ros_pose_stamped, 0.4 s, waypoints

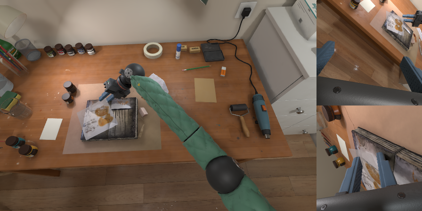R 1115 -388 49, 40 70 -59, -30 -51 -80, 26. L 814 154 278, 63 -54 -56, -40 -84 36, 110. Camera 662 -295 696, 33 -33 -89, -74 -68 -2
right_pose: {position: {x: 1.1150, y: -0.3882, z: 0.0488}, orientation: {x: -0.862, y: 0.231, z: -0.115, w: 0.435}}
right_gripper: {position: 0.0257}
left_pose: {position: {x: 0.8141, y: 0.1544, z: 0.2784}, orientation: {x: 0.877, y: -0.116, z: 0.391, w: 0.256}}
left_gripper: {position: 0.1100}

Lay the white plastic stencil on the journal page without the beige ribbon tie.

right_pose: {position: {x: 1.1077, y: -0.4018, z: 0.0524}, orientation: {x: -0.910, y: 0.246, z: -0.090, w: 0.322}}
right_gripper: {position: 0.0255}
left_pose: {position: {x: 0.8139, y: 0.1545, z: 0.2785}, orientation: {x: 0.876, y: -0.117, z: 0.391, w: 0.256}}
